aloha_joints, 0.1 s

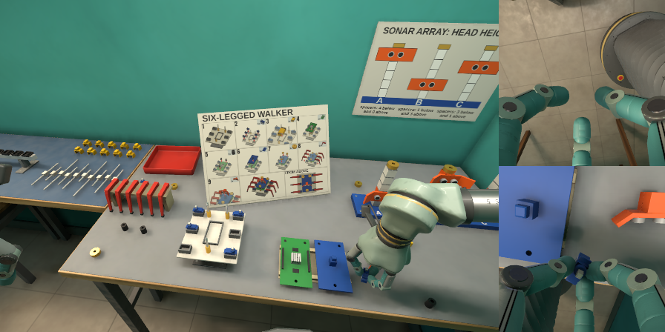R joints 97 75 -116 134 -131 89 -16, 327 -350 64, 3 -2 -100, -63 -78 -1, 8, tips 0 -15 147, 7 8 145, -7 8 145. L joints 109 63 -83 129 -114 129 -67, 348 286 282, 0 0 -100, 0 -100 0, 30, tips 0 23 147, 20 -11 147, -20 -11 147. Torso joints 356. Base. Head -13 38. Camera 108 -20 604, 77 -18 -62, -23 -97 0
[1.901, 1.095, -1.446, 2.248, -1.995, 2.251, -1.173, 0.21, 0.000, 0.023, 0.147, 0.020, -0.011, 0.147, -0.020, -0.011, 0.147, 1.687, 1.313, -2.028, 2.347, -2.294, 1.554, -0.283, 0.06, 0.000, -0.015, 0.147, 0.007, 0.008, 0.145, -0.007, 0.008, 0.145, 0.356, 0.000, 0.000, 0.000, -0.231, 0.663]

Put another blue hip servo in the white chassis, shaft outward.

[1.900, 1.096, -1.445, 2.248, -1.995, 2.250, -1.174, 0.21, 0.000, 0.023, 0.147, 0.020, -0.012, 0.147, -0.020, -0.012, 0.147, 1.636, 1.069, -1.932, 2.358, -2.295, 1.598, 0.260, 0.00, 0.000, -0.004, 0.142, 0.003, 0.002, 0.141, -0.002, 0.000, 0.141, 0.356, 0.000, 0.000, 0.000, -0.233, 0.663]
